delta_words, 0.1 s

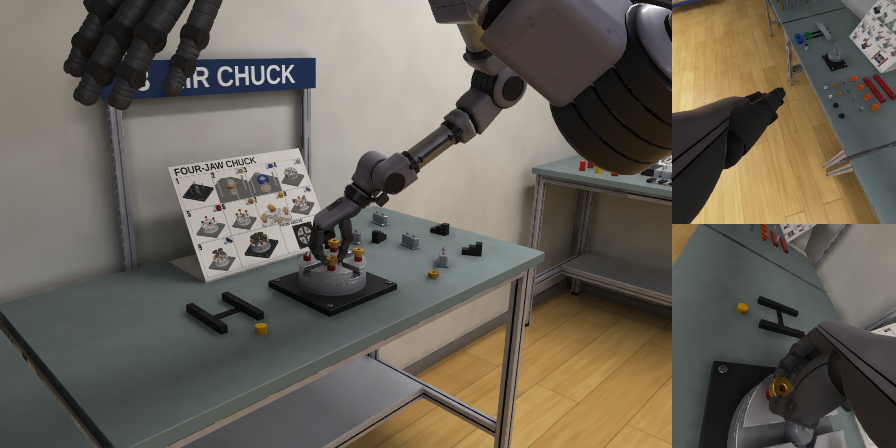R -7 459 1208, 0 100 -1, -97 -1 -23, 19, tips 13 29 124, 22 62 126, 5 63 125, -12 43 56, -28 40 51. L -108 7 479, -6 87 50, 64 -35 69, 29, tips 55 -104 74, 30 -143 97, 5 -154 102, -20 -144 98, -44 -119 89. Base. Camera 1410, 0 30 95, 100 -1 0

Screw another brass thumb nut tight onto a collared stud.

R away 3 cw 6 close 15t509535485i498479491m500483491r500500500l500500500 L away 1 close 1t500500500i500500501m500500500r500500500l499497496
